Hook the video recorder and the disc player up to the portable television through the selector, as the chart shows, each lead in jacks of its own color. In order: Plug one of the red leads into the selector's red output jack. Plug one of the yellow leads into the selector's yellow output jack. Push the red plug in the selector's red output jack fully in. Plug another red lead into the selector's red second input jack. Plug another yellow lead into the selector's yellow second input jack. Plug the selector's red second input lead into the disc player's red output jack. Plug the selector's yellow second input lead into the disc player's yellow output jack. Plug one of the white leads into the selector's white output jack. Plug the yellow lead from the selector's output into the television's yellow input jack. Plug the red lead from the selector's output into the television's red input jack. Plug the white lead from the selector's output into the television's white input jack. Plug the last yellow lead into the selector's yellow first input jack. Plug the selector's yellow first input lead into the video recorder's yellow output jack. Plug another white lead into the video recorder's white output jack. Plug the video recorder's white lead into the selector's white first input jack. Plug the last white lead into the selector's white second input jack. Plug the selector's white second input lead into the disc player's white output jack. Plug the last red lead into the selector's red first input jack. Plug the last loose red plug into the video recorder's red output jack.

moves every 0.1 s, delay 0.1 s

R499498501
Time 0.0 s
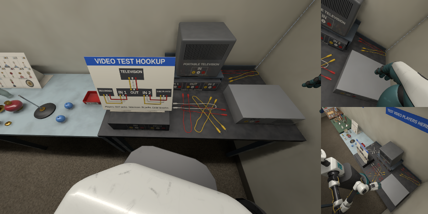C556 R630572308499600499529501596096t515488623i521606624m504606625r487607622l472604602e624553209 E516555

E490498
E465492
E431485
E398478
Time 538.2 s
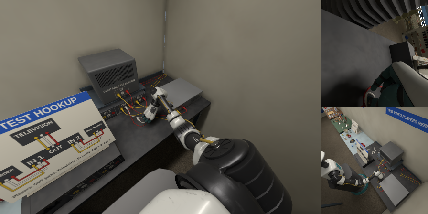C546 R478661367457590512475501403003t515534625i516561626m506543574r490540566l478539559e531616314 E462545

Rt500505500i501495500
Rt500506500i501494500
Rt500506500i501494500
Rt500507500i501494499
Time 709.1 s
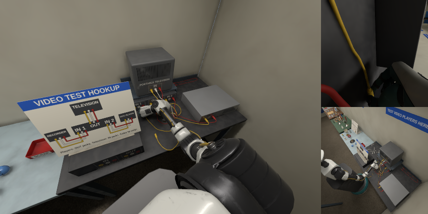C546 R466665389460567563416500446000t515536624i516557625m506544571r490540562l479539556e539624303 E462545

R500499499m500500497r500500497l500500498
R500498499499500500500m500500497l500500498
R499496500499500501500m500500497r500501497l500501498
R499494500498500502500t501510497i502489497m500500497l500501498
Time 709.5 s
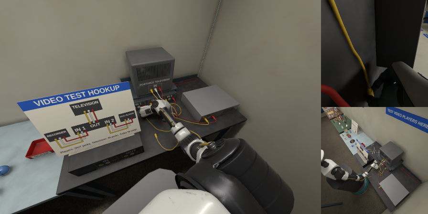C546 R466665389460567562416500446000t515535624i516557625m507544567r490540559l479540554e539624303 E462545

R498492500497501504500t500507498i501493498m500500497r500501498
R498492499496501505500t500505499i501494499m500501499r500501499l500501499
R497493499495502506500i501494498r500501500
R497493499495502506500m500500501l500500501
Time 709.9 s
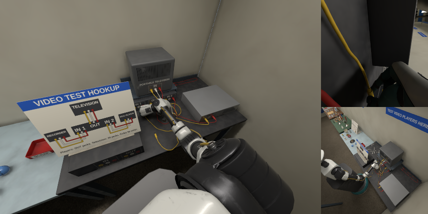C546 R465663389457568559415493447002t515535624i516557626m507545564r490542557l478541552e540623304 E462545

R498494499495502506500t501506498r499500501
R498494499495501505500
R499495499496501504500
R499495498498501503500
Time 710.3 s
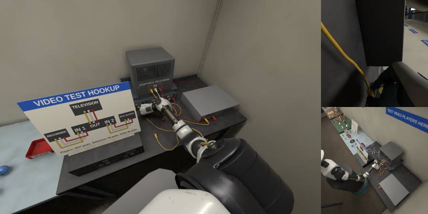C546 R464661389453569555415483450002t515534624i516557626m507544565r490542558l478541553e541622305 E462545

R499497498499501502500
hold
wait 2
R499497498499500501500
R499496498498500503500
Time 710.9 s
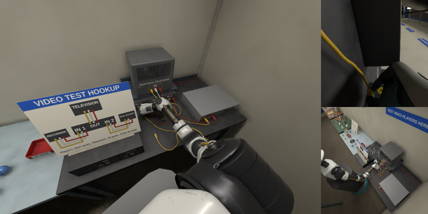C546 R464661389452569555415480451002t515534624i516557626m507544565r490542558l478541553e541622306 E462545

R498495498497501504500
R498495499497501505500
R497494498497501505500
R497494498496502506500
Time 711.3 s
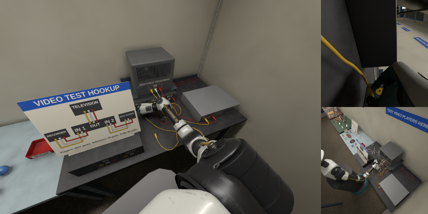C546 R463660389449568553416474453002t515534624i516557626m507544565r490542558l478541553e542622306 E462545

R497494498496502506500
R497494498496502506500
R496494498496501506500
R496494498496501506500
